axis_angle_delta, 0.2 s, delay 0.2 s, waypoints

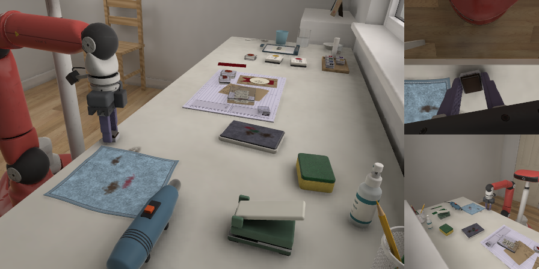R 306 212 757, 0 0 -100, -85 53 0, 32. Camera 1025 84 1134, -78 42 -47, 45 89 3

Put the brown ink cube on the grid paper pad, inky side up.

position: 0.0 0.0 0.0; rotation: 0.32 -0.95 0.07 0.3; gripper: 0.0
